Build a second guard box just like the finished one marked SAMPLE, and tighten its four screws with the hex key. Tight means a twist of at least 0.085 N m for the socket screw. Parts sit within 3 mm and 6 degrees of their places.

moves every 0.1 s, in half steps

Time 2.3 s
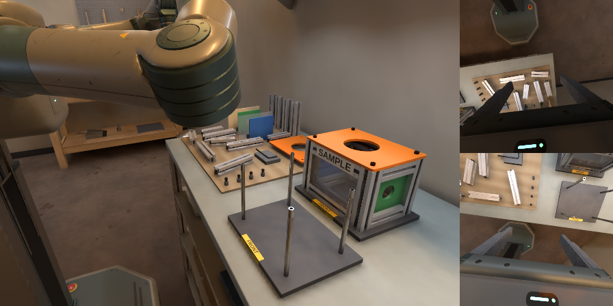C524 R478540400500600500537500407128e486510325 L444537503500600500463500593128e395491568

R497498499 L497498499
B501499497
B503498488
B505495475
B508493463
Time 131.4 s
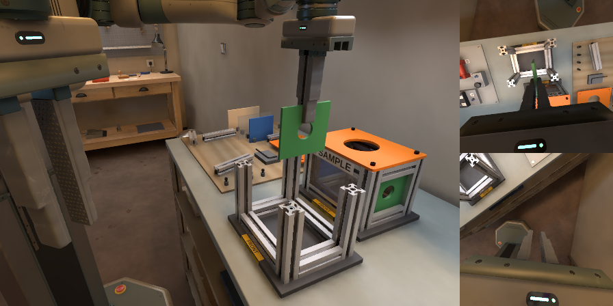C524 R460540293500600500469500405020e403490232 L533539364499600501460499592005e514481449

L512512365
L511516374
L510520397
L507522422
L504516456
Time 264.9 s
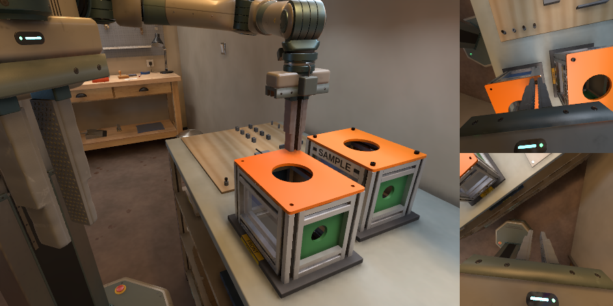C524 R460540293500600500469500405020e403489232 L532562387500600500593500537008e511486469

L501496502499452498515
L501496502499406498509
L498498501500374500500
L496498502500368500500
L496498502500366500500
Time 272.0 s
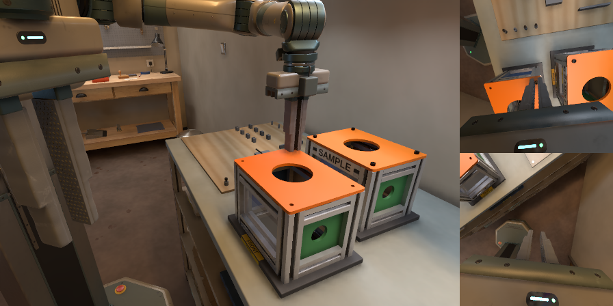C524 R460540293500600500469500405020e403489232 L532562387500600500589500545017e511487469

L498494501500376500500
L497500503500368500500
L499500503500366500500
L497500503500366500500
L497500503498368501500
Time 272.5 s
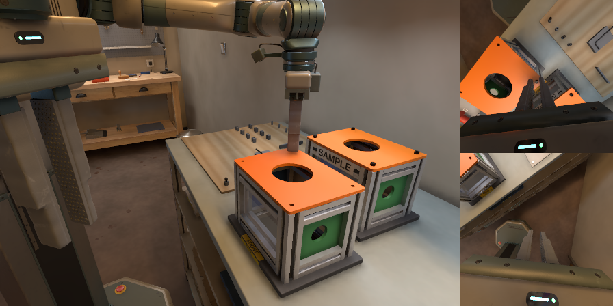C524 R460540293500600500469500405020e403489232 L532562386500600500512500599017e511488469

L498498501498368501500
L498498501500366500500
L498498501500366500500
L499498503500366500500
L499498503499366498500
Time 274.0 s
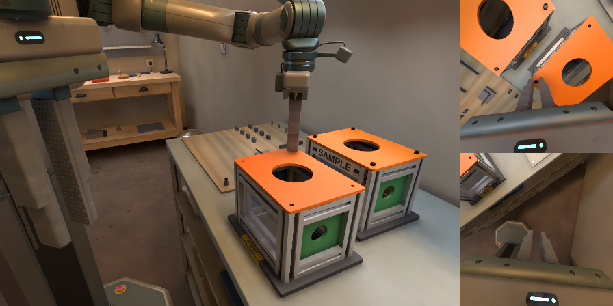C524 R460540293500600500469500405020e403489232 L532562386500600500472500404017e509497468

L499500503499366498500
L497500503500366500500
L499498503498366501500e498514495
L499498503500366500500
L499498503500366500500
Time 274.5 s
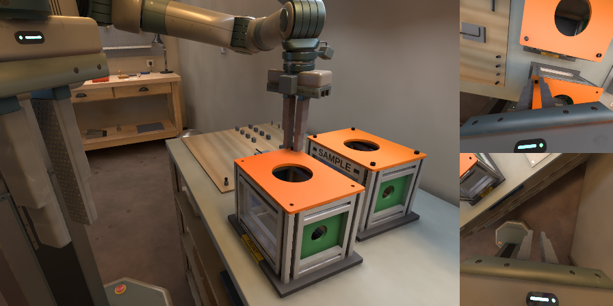C524 R460540293500600500469500405020e403489232 L532562386500600500568500427017e509501468

L498498501500374500500
L496498502500410500500
L496498502500458500483
L496498502500526500500
L496498502500584500500
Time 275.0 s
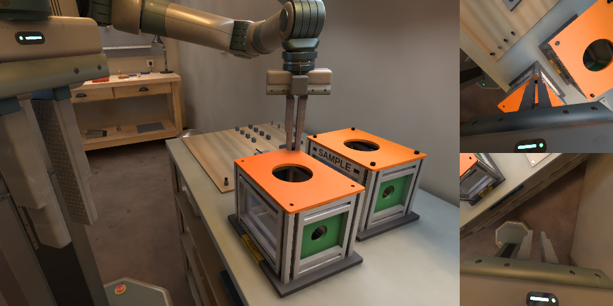C524 R460540293500600500469500405020e403489232 L532562386500600500599500487008e508503468

L498498501500620500500
L498498501500632500500
L498498501500634500500
L498498501500634500500
L498498501500634500500
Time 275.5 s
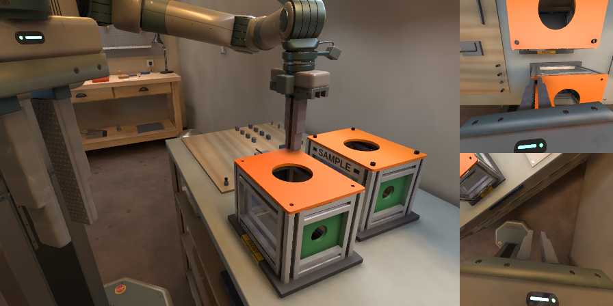C524 R460540293500600500469500405020e403489232 L532562386500600500550500414008e509499468

L498498501500634500500
L498498501500634500500e504478500
L498498501500636500500
L498498501500636500500
L498498501500634500500
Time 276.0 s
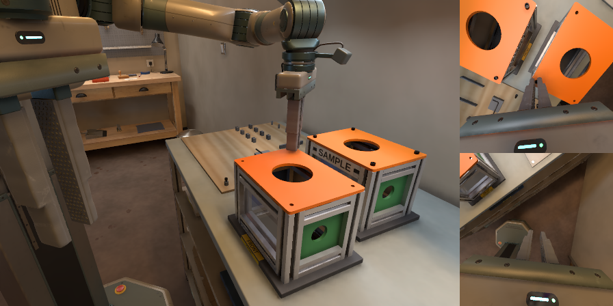C524 R460540293500600500469500405020e403489232 L532562387500600500442500418008e510495469

L498498501500634500500
L498496501500634500500
L498496501500634500500
L498496501500634500500
L498496501500634500500
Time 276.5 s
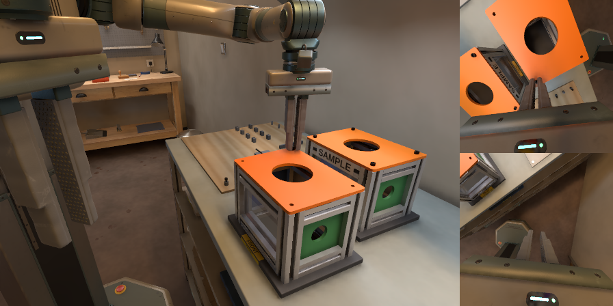C524 R460540293500600500469500405020e403489232 L532562387500600500400500508008e510492469

L497496499500636500500
L498496501500636500500
L498496501500634500500
L498496501500634500500
L498496501500634500500
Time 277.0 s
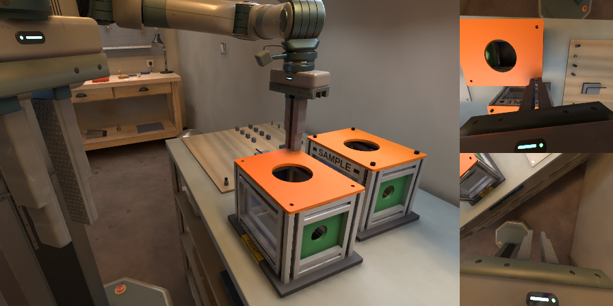C524 R460540293500600500469500405020e403489232 L532562387500600500456500590008e510490469

L498496501500634500500e503484497
L498496501500634500500
L498496501500636500500
L496496502500636500500
L496496502500634500500
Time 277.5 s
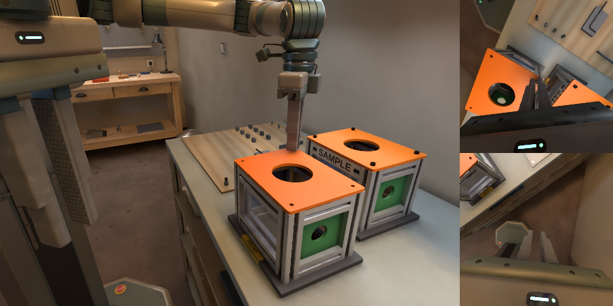C524 R460540293500600500469500405020e403489232 L532562386500600500555500584008e511487469

L496496502500626500500
L496496502500588500500
L496496502500546500500
hold
hold
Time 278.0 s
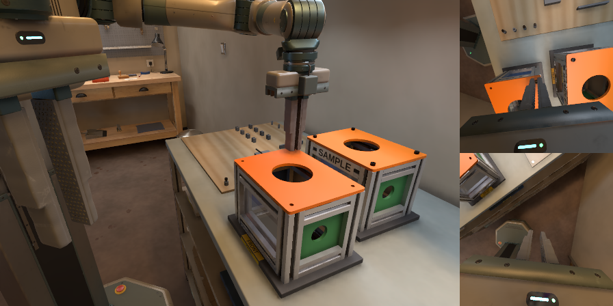C524 R460540293500600500469500405020e403489232 L532562386500600500593500538008e511486469

hold
L496494502500500500514
L496490502
L499470503
L496452506500494500500
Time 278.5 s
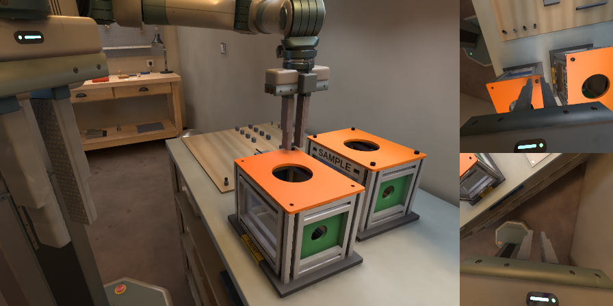C524 R460540293500600500469500405020e403489232 L532560386500600500593500538022e511486469

L475450522500470500500
L448464541500442500500
L430492554500414500500
L424512554500398500500e483510556
L424530554500388500500e482522552
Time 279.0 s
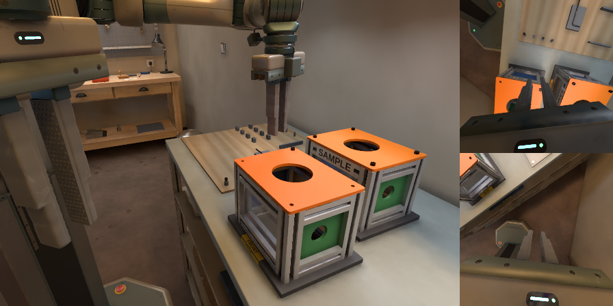C524 R460540293500600500469500405020e403489232 L522554394501600500566499575022e509483478

L427540553499384503500e480526548
L429548552499380503500
L428550550499378503500
L428554550500376500500
L433556550500376500500
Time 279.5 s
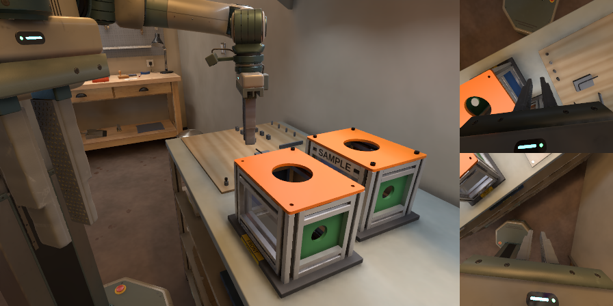C524 R460540293500600500469500405020e403489232 L506565405501600500481500598022e503491490

L436564548500376500500
L443576543498374501500e467558539
L449584538498376501500e466560533
L457584531498386501500
L467576524500406500500
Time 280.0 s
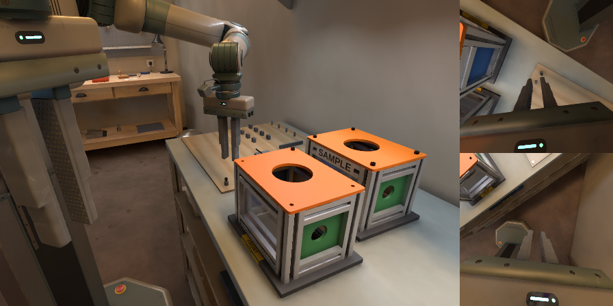C524 R460540293500600500469500405020e403489232 L494582414500600500409500542022e496504498

L476566515500436500500
L486550508500464500500
L494528505
hold
hold
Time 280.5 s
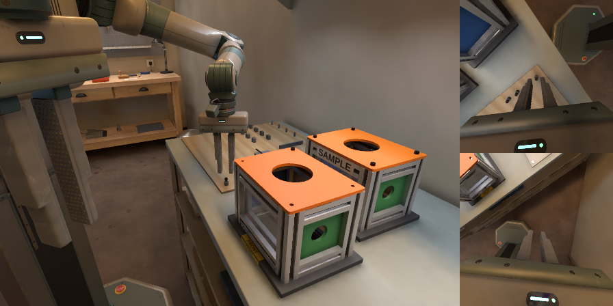C524 R460540293500600500469500405020e403489232 L491592416500600500401500513022e493511500

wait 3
L498500501
L498502501
hold
hold
L498500501
hold
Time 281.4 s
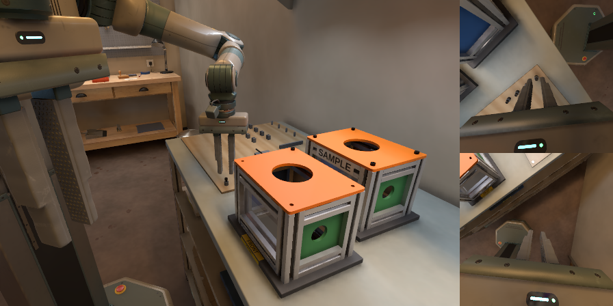C524 R460540293500600500469500405020e403489232 L491593416500600500401500513022e493511500

hold
L497516499
L497534499
L497538499
L501528502
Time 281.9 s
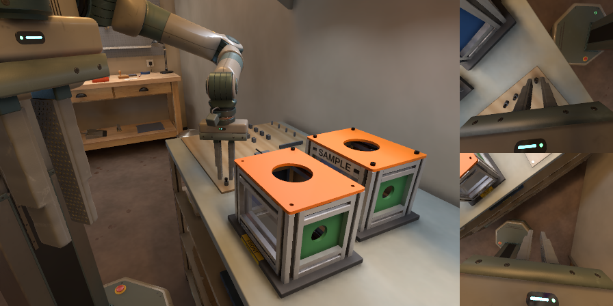C524 R460540293500600500469500405020e403489232 L491598416500600500401500513022e492513499

hold
hold
L498500501
L498500501500500500478
hold
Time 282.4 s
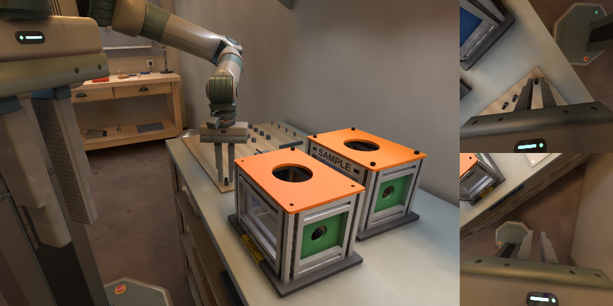C524 R460540293500600500469500405020e403489232 L491599416500600500401500513008e492514499

hold
hold
L498498501
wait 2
L498470501
L500440500500498500500
L499406498500488500500e517456503
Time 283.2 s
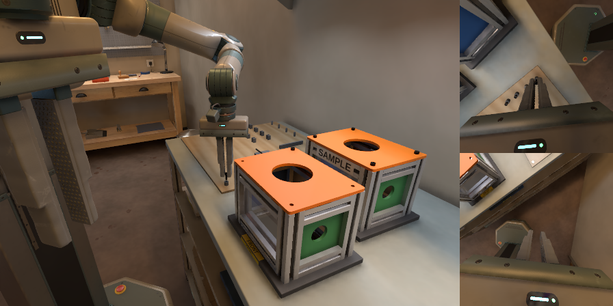C524 R460540293500600500469500405020e403489232 L492593416500600500401500512008e492512500

L499392492500470500500e521454497
L501394478500434500500e526462480
L505406463500400500500e529478463
L507422448500380500500
L510432440500374500500
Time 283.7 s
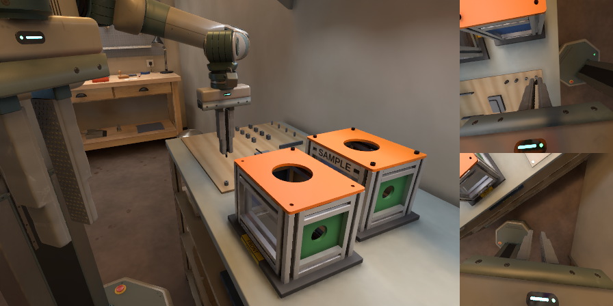C524 R460540293500600500469500405020e403489232 L493573410500600500408500460008e497505495

L512440433500372500500
L513444431500370500500
L513450426500368500500e531504418
L514454424500368500500e529502414
L517460420500366500500e526504412
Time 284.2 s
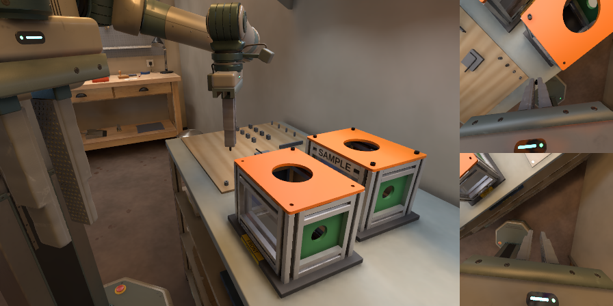C524 R460540293500600500469500405020e403489232 L496561393500600500494500400008e504507478

L518464419499366498500e521506411
L517470422499372498500e525476419
L516476425499382498500e527448429
L516484434499408498500e522452437
L512496444497438499500
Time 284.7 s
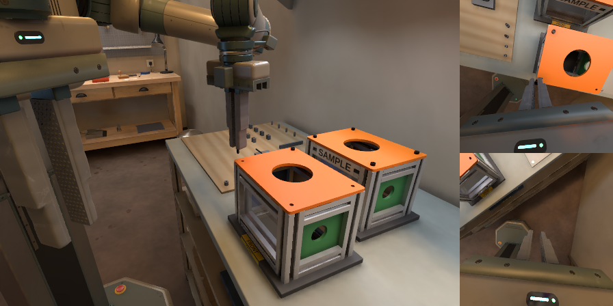C524 R460540292500600500469500405020e403489232 L501555376501600500573500431008e510501460

L508502464498466501500
hold
hold
hold
hold
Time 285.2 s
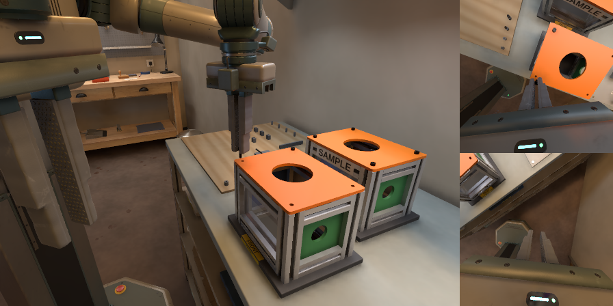C524 R460540293500600500469500405020e403489232 L501556372500600500579500439008e510501456

hold
hold
L500500504
hold
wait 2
L501506508
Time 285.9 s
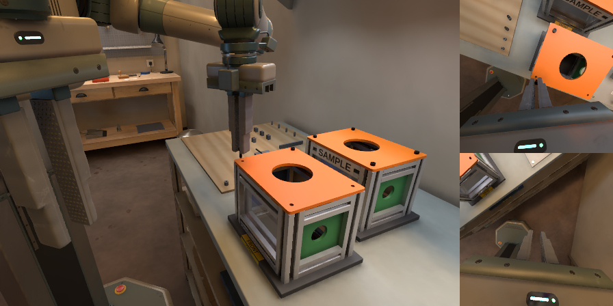C524 R460540293500600500469500405020e403489232 L502556372500600500579500439008e510501456

L505512511
L505512511
hold
hold
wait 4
L497500503
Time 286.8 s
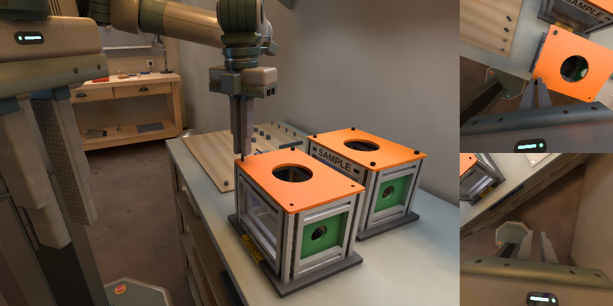C524 R460540293500600500469500405020e403489232 L502558374500600500579500439008e510502458

L497504503
L499508503
L499510503
L499510503
L499510503
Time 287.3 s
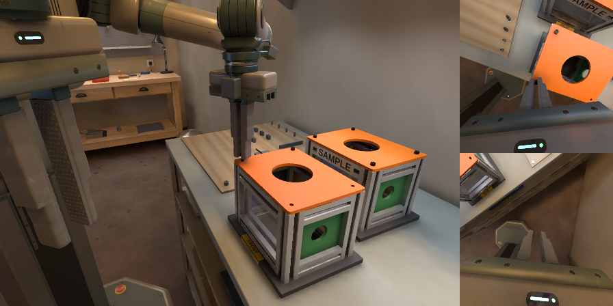C524 R460540293500600500469500405020e403489232 L502560374500600500579500439008e510503458

L499510503
L499512503
L499510503
hold
L499498503
hold
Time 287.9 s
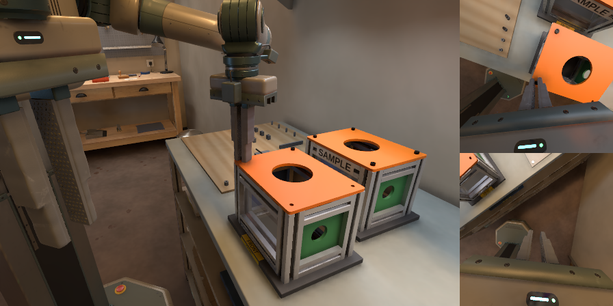C524 R460540293500600500469500405020e403489232 L503562374500600500579500439008e509504458

hold
hold
hold
hold
L497498503499544498500
L497498503499588498500
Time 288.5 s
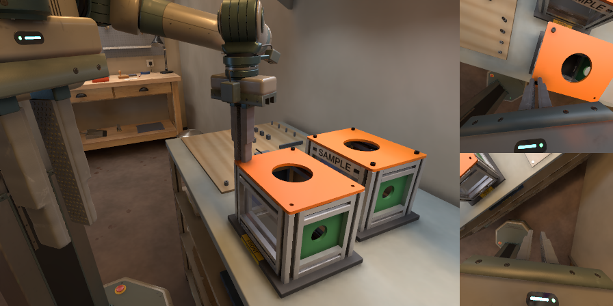C524 R460540292500600500469500405020e403489232 L503562374500600500570499429008e509504458

L497498503500620500500
L497498503502626499500
L497498503502628499500
L497498503502628499500
L497498503500630500500
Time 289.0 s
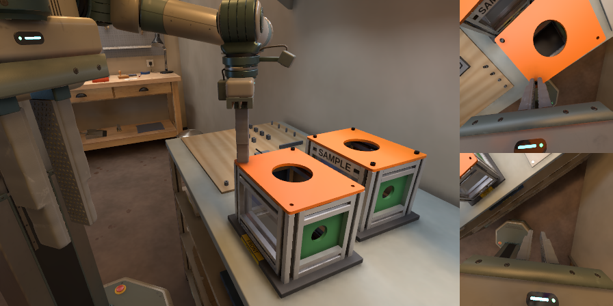C524 R460540292500600500469500405020e403489232 L503562374501600500481500402008e510500458

L497498503500630500500
L497498503500630500500e505474498
L497496503502628499500
L497496503502628499500
L498496505502630499500
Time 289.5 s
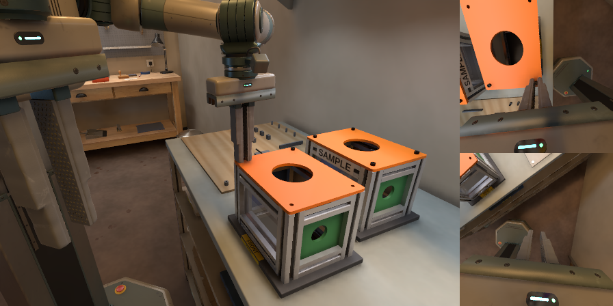C524 R460540292500600500469500405020e403489232 L503562373501600500407501463008e511495458

L498498505503630501500
L498498505503630501500
L498498505502628499500
L498498505500628500500
L498498505500628500500
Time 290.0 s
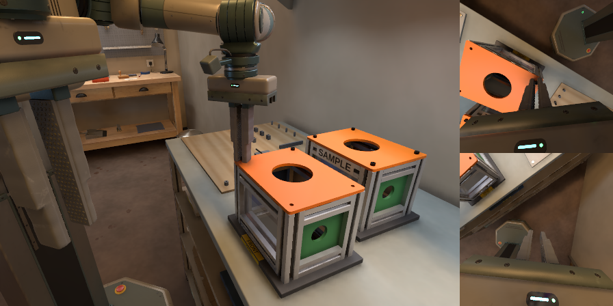C524 R460540292500600500469500405020e403489232 L502562374500600500418501558008e512491458

L498498505502630499500e503480497
L500498504502630499500
L500498504502630499500
L500498504502628499500
L500498504502628499500
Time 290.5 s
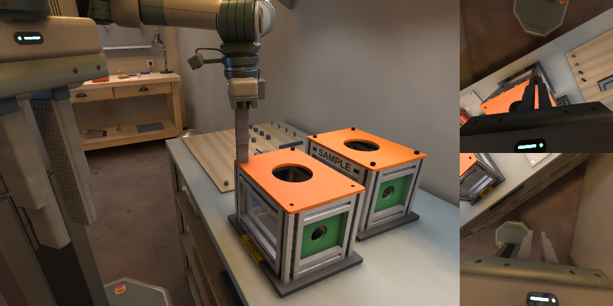C524 R460540292500600500469500405020e403489232 L502562374500600500504500600008e512488458

L500498504502628499500
L499498503502630499500
L499496503502630499500e503482497
L499496503502630499500
L499496503500628500500
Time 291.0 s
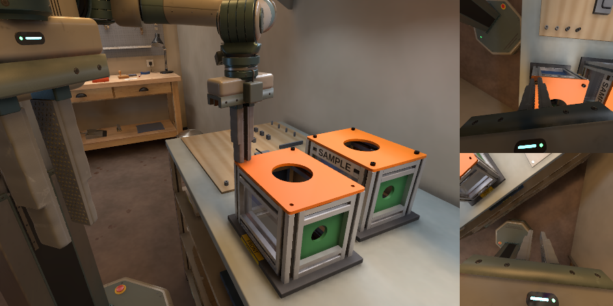C524 R460540293500600500469500405020e403489232 L502562374500600500586500551008e513484458

L499496503500622500500
L499496503500584500500
L497496503500544500500
hold
hold
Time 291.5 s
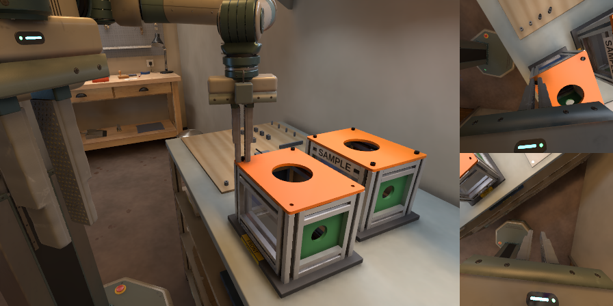C524 R460540292500600500469500405020e403489232 L503562374500600500600500506008e513483458

hold
L497496503500454500515
L499496503500408500509e500504500
L499498503500376500500
L499500503500370500500
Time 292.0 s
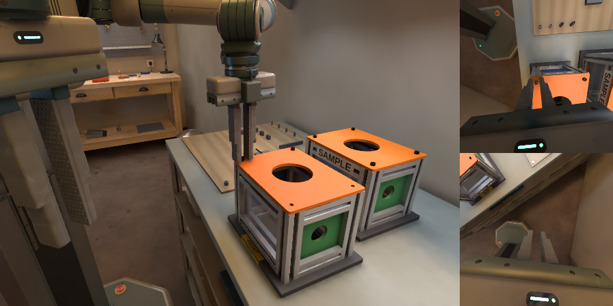C524 R460540293500600500469500405020e403489232 L503562374500600500583500556017e513484458

L499500503500368500500
L499500503500368500500
L499500503500368500500
L498498501499368498500
L498498501499368498500e499510498
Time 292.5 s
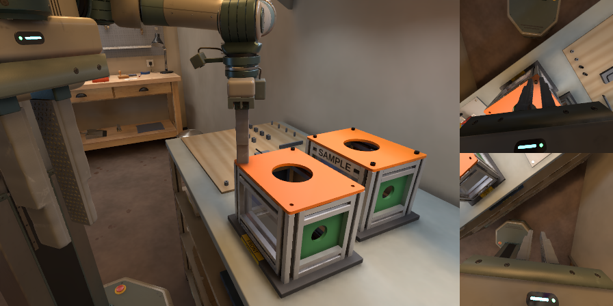C524 R460540293500600500469500405020e403489232 L503562374500600500507500600017e513487458

L498500501500366500500
L498500501498366501500
L498498501498368501500
L499498503499368498500
L497498503500368500500
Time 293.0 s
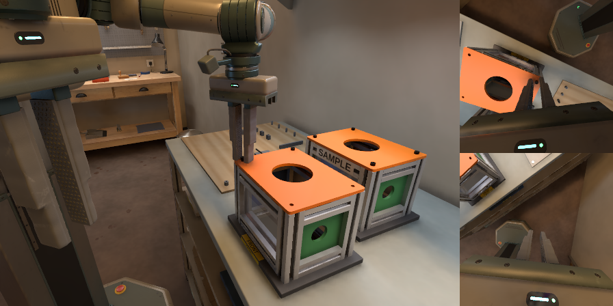C524 R460540293500600500469500405020e403489232 L503562374500600500413500549017e512491458

L497498503500368500500
L499498503500368500500e498512501
L499498503499366498500
L499498503499366498500
L497500503499368498500
